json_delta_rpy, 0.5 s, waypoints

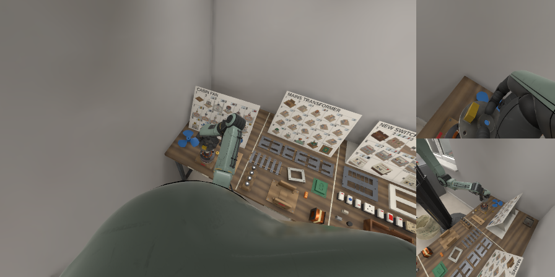R 568 -160 174, -6 8 -99, 73 68 1, 13, tips 22 33 130, 24 76 131, 8 54 76, -14 52 68. Base. Head -17 57. Camera 97 -22 1001, 52 -16 -84, -30 -95 0

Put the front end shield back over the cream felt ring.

{"arm": {"position": {"x": -0.9, "y": -0.6, "z": -8.3}, "rotation": {"roll": -0.3, "pitch": 0.6, "yaw": 0.1}, "grip": 0.00, "thumb": {"thumb_x": 1.1, "thumb_y": 13.9, "thumb_z": -6.9}, "index": {"index_x": 2.6, "index_y": -15.0, "index_z": -8.0}, "middle": {"middle_x": 0.0, "middle_y": 0.0, "middle_z": -0.1}, "ring": {"ring_x": 0.0, "ring_y": 0.1, "ring_z": 0.0}}}
